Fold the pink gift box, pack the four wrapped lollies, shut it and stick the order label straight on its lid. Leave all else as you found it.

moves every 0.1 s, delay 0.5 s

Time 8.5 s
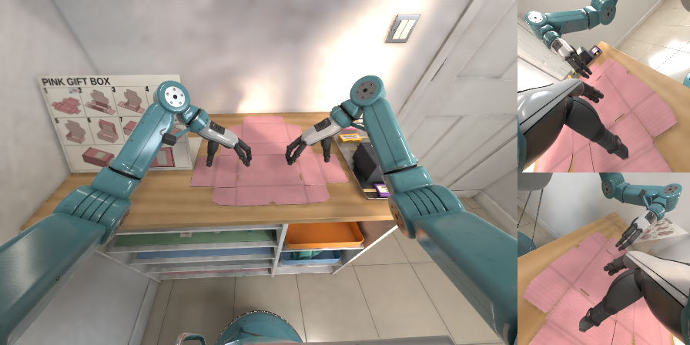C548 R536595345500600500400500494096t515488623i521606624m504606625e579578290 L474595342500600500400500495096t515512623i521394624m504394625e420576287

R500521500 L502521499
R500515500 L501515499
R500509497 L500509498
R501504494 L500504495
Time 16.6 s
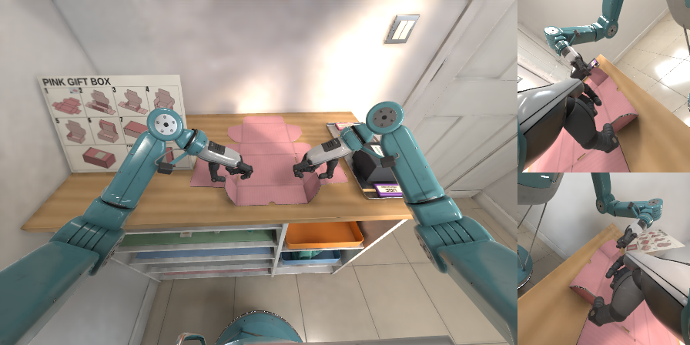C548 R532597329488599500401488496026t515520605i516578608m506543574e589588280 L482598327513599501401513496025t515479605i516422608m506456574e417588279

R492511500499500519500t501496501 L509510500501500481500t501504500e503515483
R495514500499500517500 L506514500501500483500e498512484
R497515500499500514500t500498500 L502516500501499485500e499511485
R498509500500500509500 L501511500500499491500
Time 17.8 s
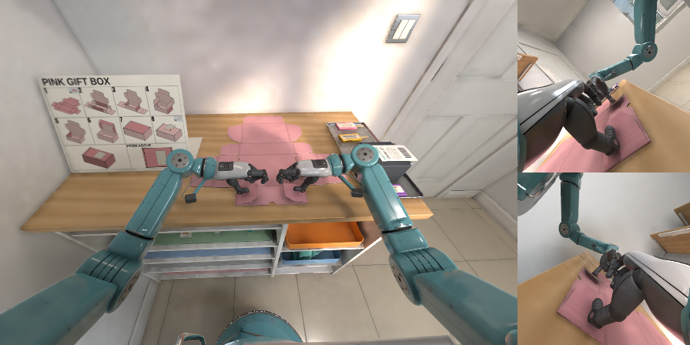C548 R519605328444583498417444496031t516515607i516578608m506543574e583599270 L496605327556583502417556497030t516485607i516422608m506456574e421599268

R520506498500500483500 L479505497500500518500
R521508498501500483500 L479507497500500518500
R520508498501500484500 L481507497499500517500
R513504499500500490500 L488505498499500510500
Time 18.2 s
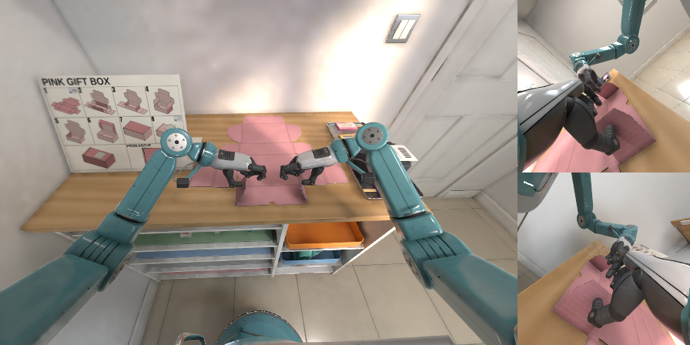C548 R525601328469595499405469496030t516516607i516578608m506543574e588592275 L490602327532595501405532496030t516484607i516422608m506456574e416592275

R505502500500500496500
hold
R499500500
hold
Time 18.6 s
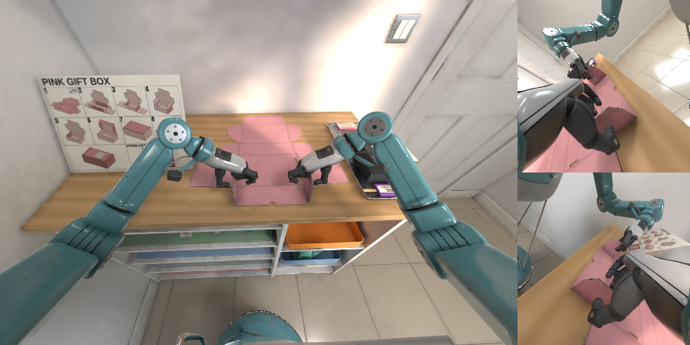C548 R534604328494600500400494496030t516516607i516578608m506543574e592588277 L480604326506600500400506496029t516484607i516422608m506456574e413587278

hold
R500500500 L501500499
hold
hold
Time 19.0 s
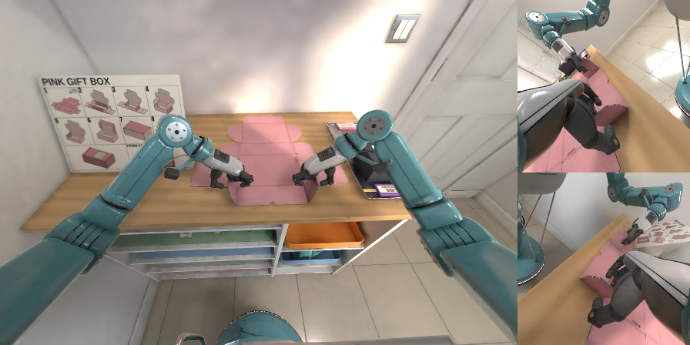C548 R537605328500600500400500496030t516516607i516578608m506543574e592587277 L478605325500600500400500496029t516484607i516422608m506456574e412586278

hold
Rt500504499i500495500 Lt501495500i501505500
L500501500
Rt501505500i501495500 Lt501495500i501505500
Rt501504500i501495500 Li500505500
Ri501495500 Li500505500
Rt500502500i500495500 Lt500499499i501505500
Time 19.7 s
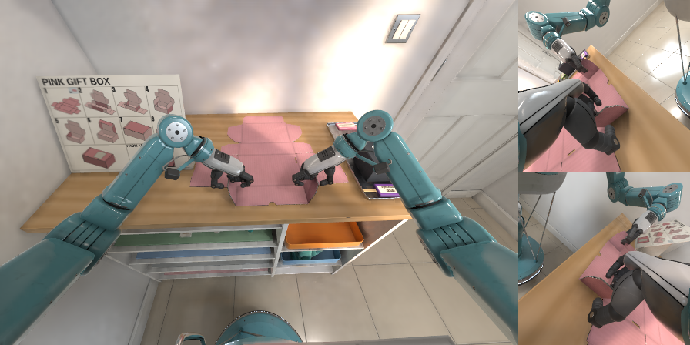C548 R537605328500600501400500496029t516516607i516577608m506543574e592587277 L478605325500600500400500496028t516483607i516423608m506456574e412586278

Rt500502500i500495500 Lt500498499i501505500
Rt500503500i500495500 Lt500496500i501505500
Rt501504500i501495500 Lt500496500i500505500
Rt501504500i501495500 Lt500496500i500505500
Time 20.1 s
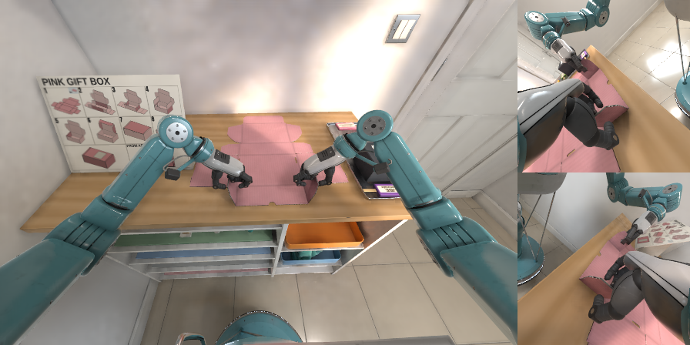C548 R537605328500600500400500496020t517522607i517570608m506543574e592587277 L478605325501600500400500496019t517478607i517430608m506456574e412586278

Rt501504500i501495500 Lt500496500i500505500
Rt500504500i500495500 Lt501497500i501505500
Rt500504500i500495500 Lt501496500i501505500
Rt500504500i500495500 Lt500496500i500505500
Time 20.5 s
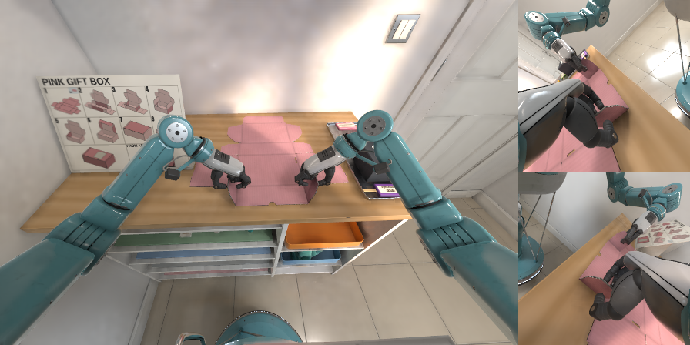C548 R537605328500600500400500496013t517525607i518564608m506543574e592587277 L478605325501600500400500496013t517474607i518437608m506456574e412586278

Rt500504500i501495500 Lt500496500i501505500
Rt500504499i501495499 Lt500496500i501505500
Rt500504499 Lt500496499
Rt500504500i500498500 Lt500496499i500502499
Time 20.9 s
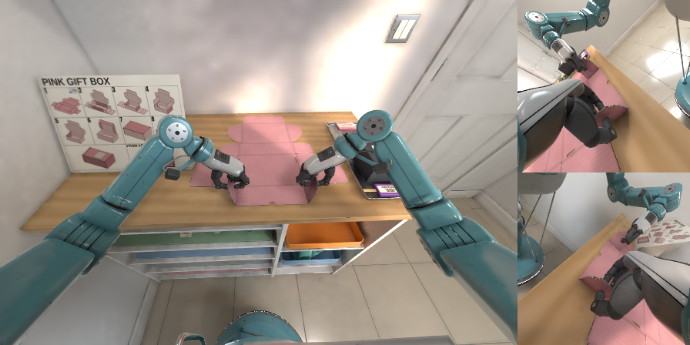C548 R537605328500600500400500496005t518530607i518558608m506543574e592587277 L478605325501600500400500496005t518470607i519443608m506456574e412586278

Rt500500499i500498499 Lt500499499i500502498
Rt501503497i501495497m500500498 Lt501497497i501505496m500500498
Rt501506496i502492495m500500497 Lt501493496i502508495m500500497
Rt501508496m500500497 Lm500500497
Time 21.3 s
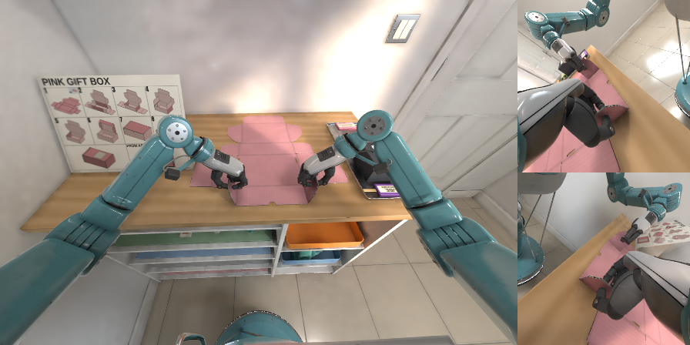C548 R537605328500600500400500496000t518535606i519553608m506543574e592587277 L478605325501600500400500496000t518465607i520448609m506456574e412586278

R500500500t500508496i500492495m500500497 L500500500500500501500t500492496i500509495m500500497
R500500500t500509496m500500497 Li500509495m500500497
Rm500500497 Lm500500497
R500499500m500500497 Lm500500497
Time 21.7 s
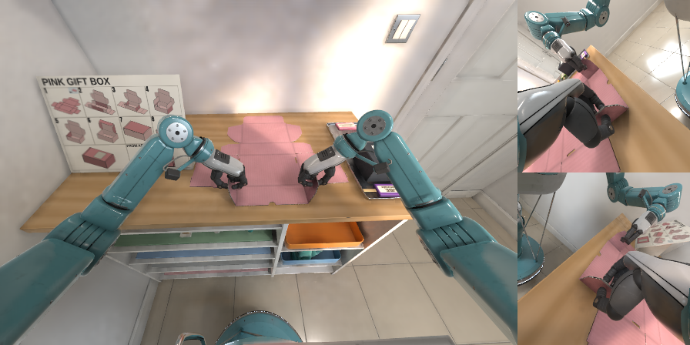C548 R537605328500600501400500496000t518535606i521552608m506543572e592587277 L478605325501600500400501496000t518464606i520449607m506456572e412586278

L499500501
Rm500500497 Lm500500497
R500500497 L500500497
R501500490e501505494 L500500489
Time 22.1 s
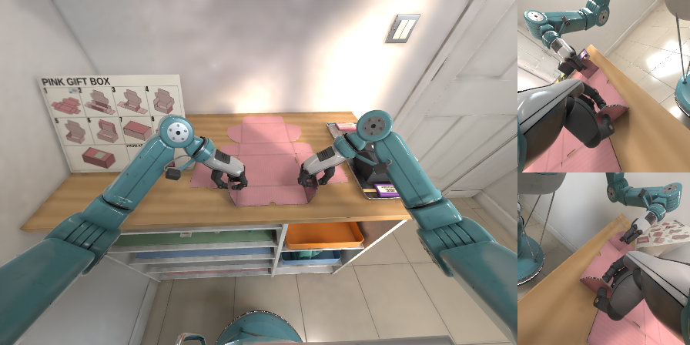C548 R537605328500600500400500496000t517535606i519551607m506543569e592587277 L478605325500600500400500496000t517465606i519449608m506456569e413586278

R502500482m500500497 L500500482m500500497
R502499477 L501499478
R502499476 L502500476
R502499476 L502500476
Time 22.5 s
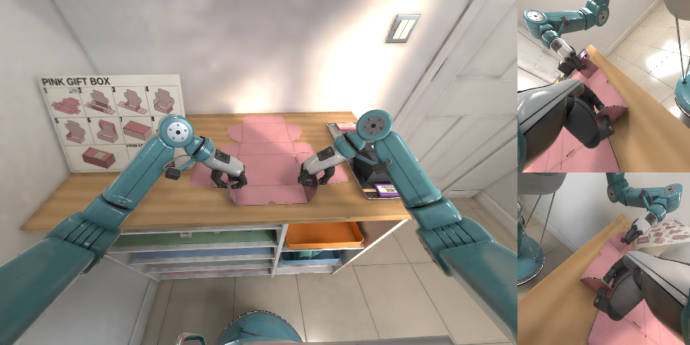C548 R536605327500600500400500496000t517535606i519551607m506544566e592587277 L478605325500600500400500496000t517465606i519450608m506456566e412586278

R502499477 L501500476
R502500477 L501500475
R502501480 L501501478
R501501483 L501500483
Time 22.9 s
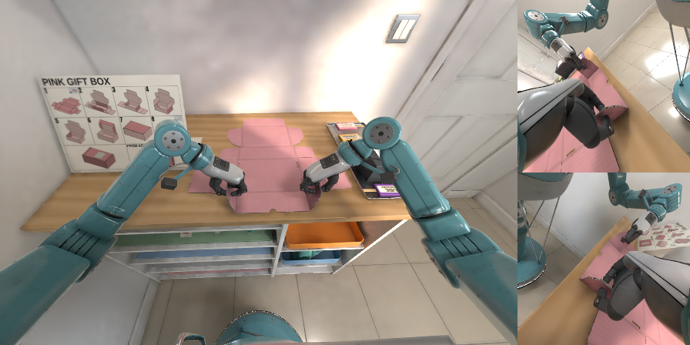C548 R537605319500600501400500496000t517535606i519551607m506544563e595590271 L479605316500600500400500496000t517465606i519449608m506455564e410589274

R501500488 L501500489
R500500494 L500500494
R500500497
hold
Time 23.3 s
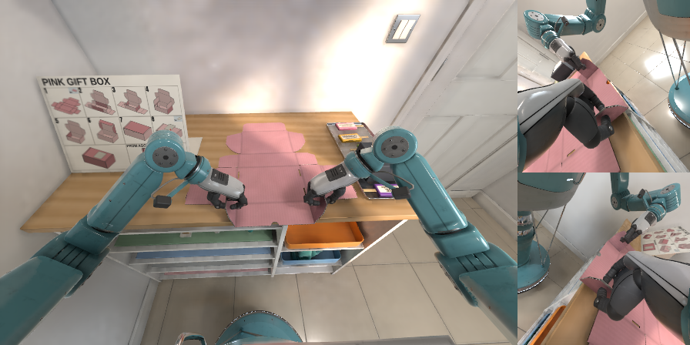C548 R538605309500600501400500496000t517535606i519551607m506544563e599592265 L479605306500600500400500496000t517465606i519449608m506455564e407592270

L500500500
hold
hold
Rt501505498i500496498m500501500 Lt501495498i501504498
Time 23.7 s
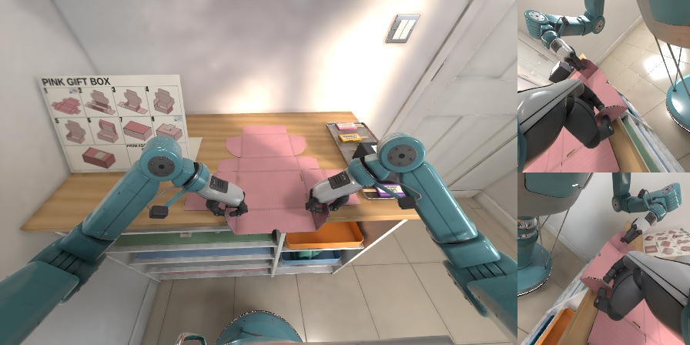C548 R538605306500600501400500496000t517535606i519551607m506544563e601592263 L479605303500600500400500496000t517465606i519449608m506455564e406592268

Rt500501500i500499500m500500501 Lt499500500i500501500
Rt500499500i500501500m500499500 Lt500501500i500499500
Rt500498500i500502500m500499500 Lt500502500i500498500
Rt500498500i500503500 Lt500502500i499497500
Rt500497500i499503500 Lt500503500i499497500
Rt500492501i498511500m500500504 Lt500507500i499488500m500499503
Rt500489500i498516500m500500506 Lt499511500i498484500m500501504
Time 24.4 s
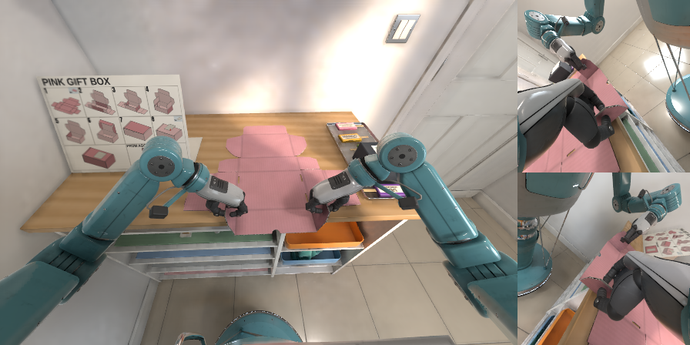C548 R538605305500600500400500496000t517535607i519552608m506544563e601592263 L479605303500600500400500496000t517466607i519449608m506455563e406592268

Rt498486501i498518500m500499507 Lt498514501i498482499m500501508
Rt499488502i499514500m500500506 Lt498512503i498485499m500501507
Rt500494500i499508500m500500505 Lt499507501m500500506
Rt500499499 Lt500501499
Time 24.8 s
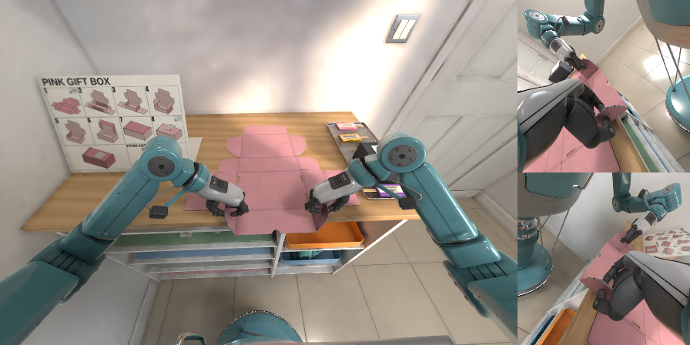C548 R538605305500600500400500496003t517531607i519555608m506544563e601592263 L479605303500600500400500496004t517469607i519446608m506455563e406592268

Rt500501498 Li500499500
hold
hold
hold
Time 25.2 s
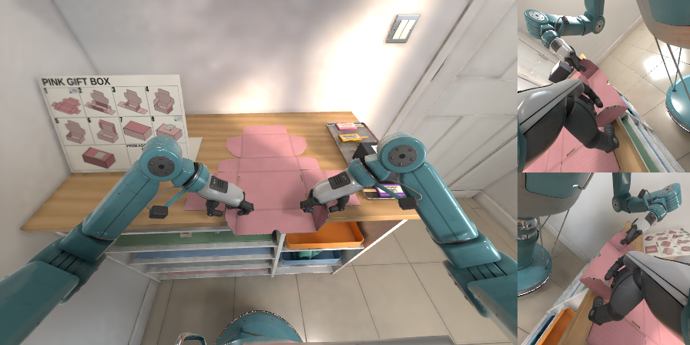C548 R538605305500600501400500496029t516515609i517576608m506543572e601592263 L479605303500600500400500496029t515485609i516424607m506456572e406592268

R500499502 L500499502
R501498506 L499499506500500499500
R501497515500500501500 L497497514500500498500
R502496526500500503500 L495495525500500497500
R503496535500500504500 L493495535500500497500
R505496540500500504500 L491496540500499497500
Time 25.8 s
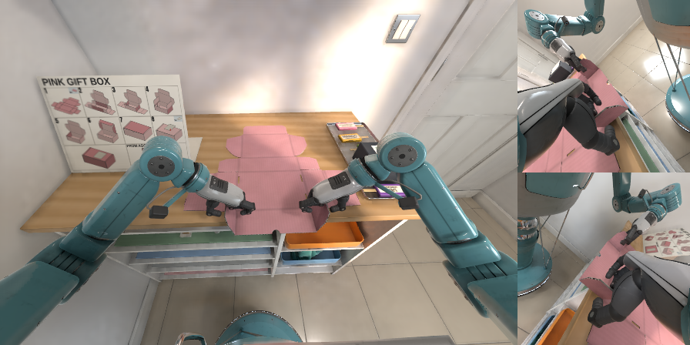C548 R538605306500600500400500496029t516516607i516577608m506543574e601592263 L479605303500600500400500496030t516484607i516422607m506456574e406592269

R507498542500500503500 L489498542501497497500
R509501544500500502500 L487501543501495497500
R511503545500501502500 L485503544501494497500
R513504546501501502500 L483504544501494498500
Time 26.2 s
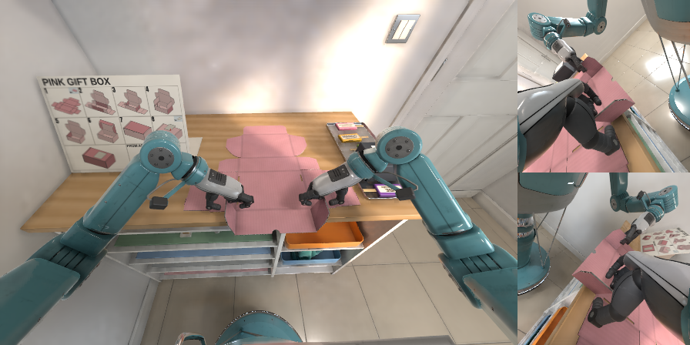C548 R539603314497600500400497496029t516516607i516577608m506543574e598590269 L478604311503600500400503496030t516484607i516422607m506456574e407590272

R514505546501500502500 L483504544501494498500
R515505546501500502500 L483505543501494498500
R514504541 L486504538501495498500
R510503531501500501500 L489503530501496499500
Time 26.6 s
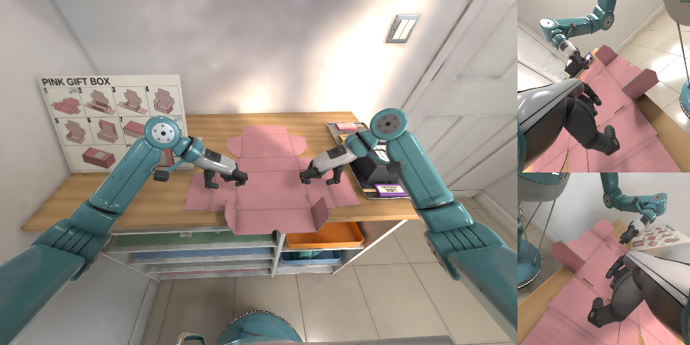C548 R542603332493600499400493496029t516516607i516577608m506543574e593585279 L473603329507600500401507491030t516484607i516422607m506456574e409585277

R506502521 L493501521501497500500
R503501512 L495501513501498500500
R502500506 L497501506
R501500503 L499500502
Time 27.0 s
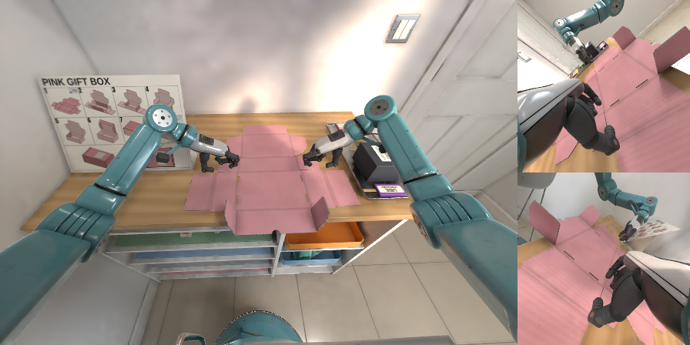C548 R548605351489599499401489496029t516516607i516577608m506543574e585574290 L466605347511599501402511483030t516484607i516422607m506456574e413579283

hold
hold
hold
R496512499 L503511499500499500500
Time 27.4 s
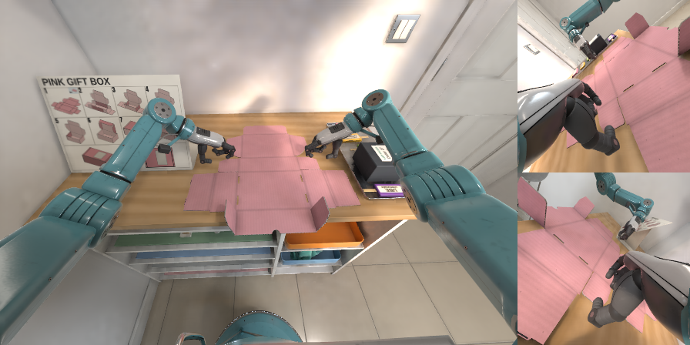C548 R550606359488599499401488495029t516516607i516577608m506543574e581568295 L463606355512599502403512479030t516484607i516422607m506456574e415576286

R493522499 L507522499
R493523500 L507523499
R495517501 L504517500
R495510500 L504510501
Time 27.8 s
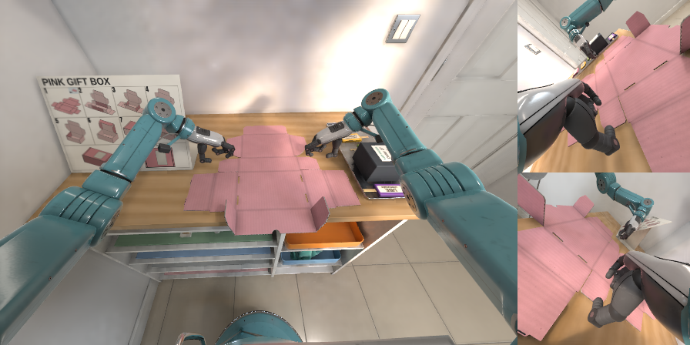C548 R550606360488599500401488496029t516516607i516577608m506543574e581568295 L463606356512599502403512479030t516484607i516422607m506456574e415576286

R495503500 L505504500
R493500500 L507501500
R491500500 L508501500
R493500500 L507501501
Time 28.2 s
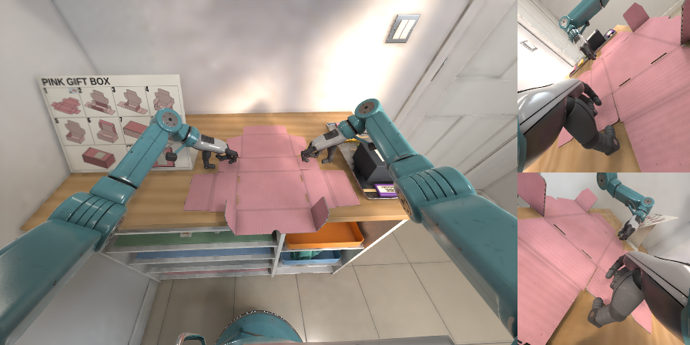C548 R547614359488599500401488496029t516516607i516577608m506543574e578570295 L465614355512599502403512479030t516484607i516422607m506456574e417579285

R494500500 L506500501t501499499
R495496500 L505497500t501497499
R495492500t500503499 L506492500
R494486500 L507485500t501496498
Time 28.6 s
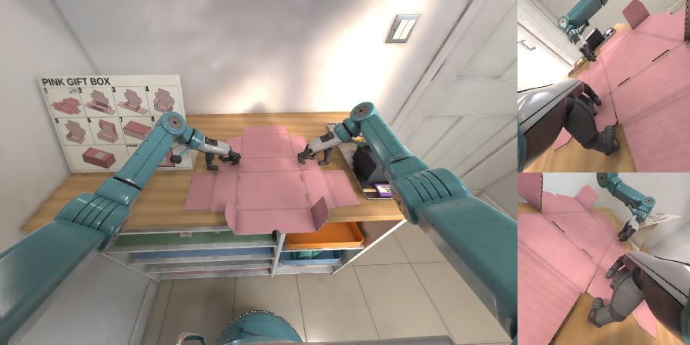C548 R545615360489599500401489496030t516515607i516577608m506543574e577571295 L468615356512599502403512478031t515485607i516422607m506456574e419579285

R492481499t500505498 L508481500
R488479499 L512478500t501495497
R484479499t500506497 L516477501t500495497
R478480499t499506497 L522478501t500495497
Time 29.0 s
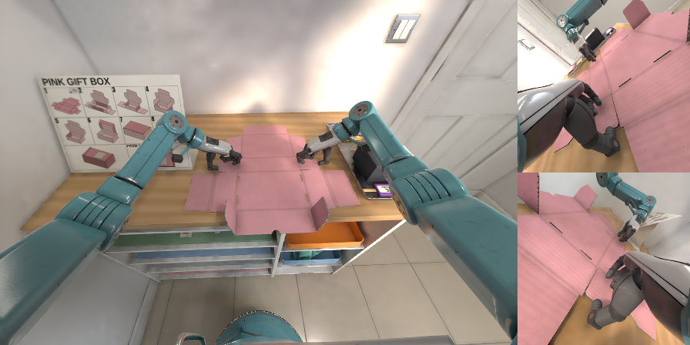C548 R544613359489599500401489496032t516513608i516577608m506543574e578571295 L468614356511599502403511479033t516487608i516422607m506456574e419579286

R473483499t499506497 L526483501
R469489499499500502500 L529489502500500499500
R468496499499500503500t500502499 L530496502500500497500
R472505499499500509500t500499500 L527503502501500491500t500501500
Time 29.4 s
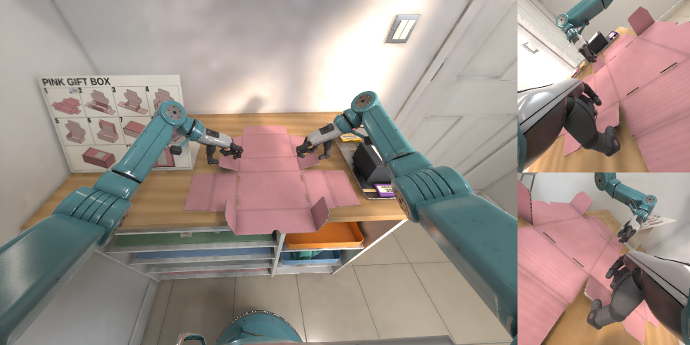C548 R542605360489599500401489496031t516514608i516577608m506543574e578570296 L471605356511599502403512479030t517485607i516422607m506456574e420576288

R477511500499500515500t500497501 L523507501503500485500t499502500
R482516500498500519500t500495502 L519510501504500482500t499503500
R485516500499500520500t500494502 L516510501504500482500t499503500
R488510500500500520500 L512510500505500482500t500503500
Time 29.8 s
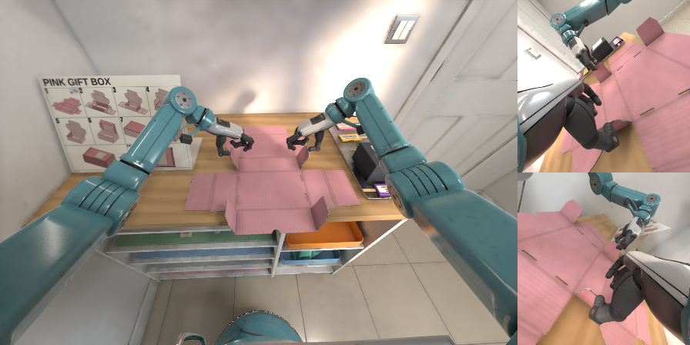C548 R530597359487599500401487496024t516521605i516577608m506543574e573569297 L482599357513599502403513479026t516480605i516422607m506456574e426573291

R490510499500500519500t500497501 L509511500505500481500
R493514500499500518500 L506515500504500482500t500502500
R496517501499500516500t500499500 L505517500503499485500t500502500
R498511501500500509500 L503512500502499491500
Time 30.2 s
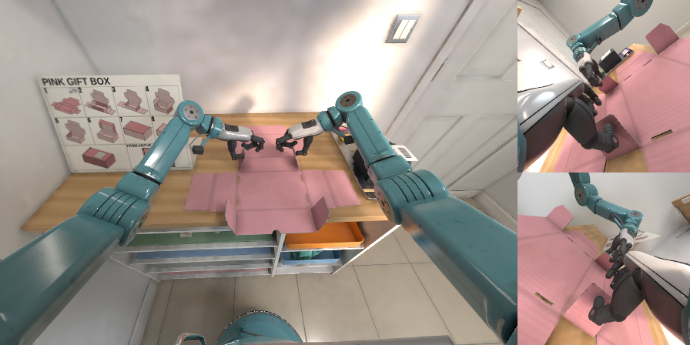C548 R521602359464593499407464497028t516517606i516577608m506543574e570574295 L491602357536593507409536480028t516482606i516422607m506456574e429581286

R499502500 L500502500500500498500
R502490500500500494500 L498489500498501506500
R505479499500500487500t500501500 L496478500497501512500t501501500
R511474498501500483500 L489473499497501516500
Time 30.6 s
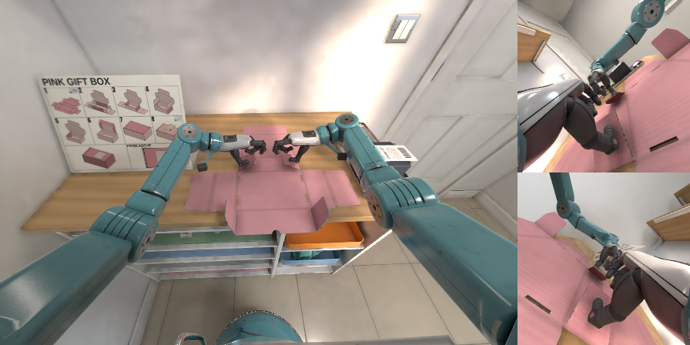C548 R517607359441580498420441497030t516515607i516577608m506543574e567576295 L496607357558581512421559483030t516484607i516422607m506456574e431588282

R517474496501500482500 L483474496497502518500
R523474492500500483500 L477475492497506517500t500499500
R527474485500500484500 L474476485498509515500
R530477478500500485500 L475477476498510515500
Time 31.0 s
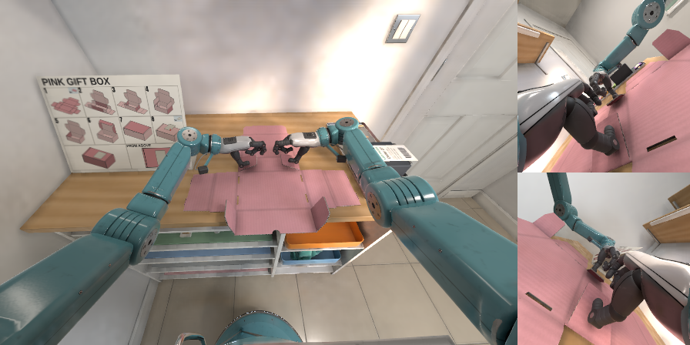C548 R518603359446584498416446497030t516515607i516577608m506543574e568576294 L495603357553584511418554482030t516484607i516422607m506456574e430586283

R531483472500499484500 L479479469498510514500
R529496466500499483500e535502485 L487484459498506513500
R524508462500500483500e538504480 L495490449498503511500
R516517465500500485500e529507480 L501496443499501509500
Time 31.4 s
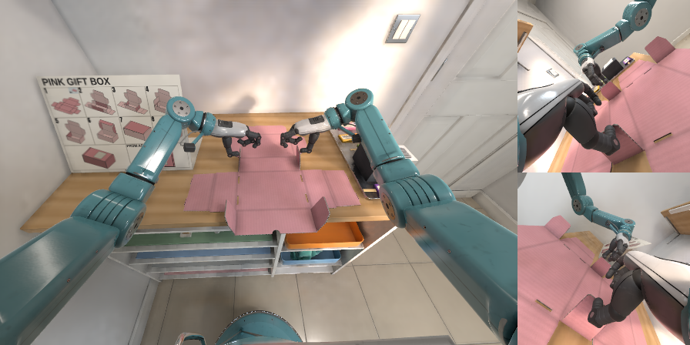C548 R528592355469595499405469496030t516516607i516577608m506543574e576574293 L485593353531595505406532487030t516484607i516422607m506456574e424577288

R510520474500499487500e520505485 L503500441499501507500
R505518484499499491500e514501491 L503504440498501506500
R502513491499500495500e509498494 L503506443498500505500
R501508495500500497500 L502505453499500504500
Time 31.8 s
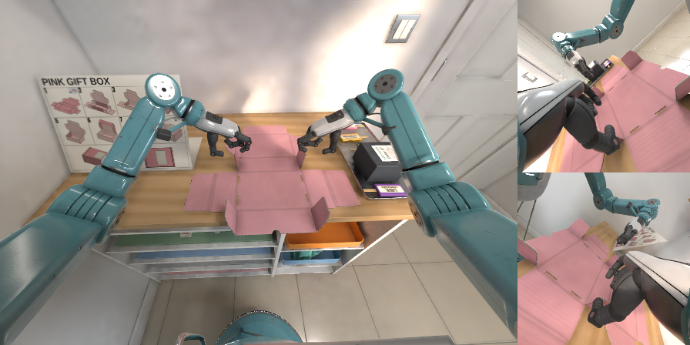C548 R541590341494600501400494496030t516516607i516577608m506543574e590575287 L478586336513599501401513496030t516484607i516422607m506456574e416577286

R500506497500500498500 L501503465
L501502479499501501500
R500502500 L501502489
R500500500500500499500 L501501495
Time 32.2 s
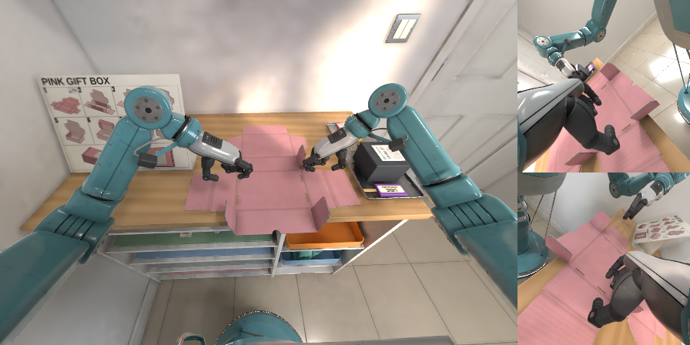C548 R545597333508600501400508496030t516516607i516577608m506543574e597576282 L479587311503600501400503496030t516484607i516422607m506456574e410583279

R500500500 L500500498499500500500
hold
hold
hold
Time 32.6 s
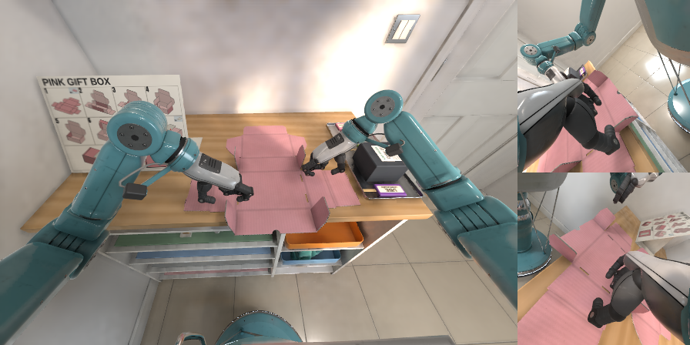C548 R545599333510599501401510496030t516516607i516577608m506543574e597577282 L479588301500600501400500496030t516484607i516422607m506456574e408586276

Lt501502504i500497506m500500505
Lt502509512i500488514m499499520
Lt501518516i502479516m498472544
Lt498524511i504478509m498446543
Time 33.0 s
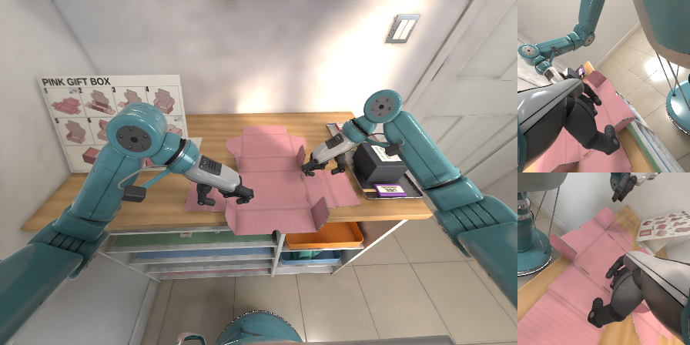C548 R545599333511599501401511496030t516516607i516577608m506543574e597577282 L479588301500600500400500496030t516484607i516422607m506456574e408586276

Lt500518504i505488502m499448526
Lt499509499i504496499m500464506
Lt499503499m500484500
hold
Lm500497500
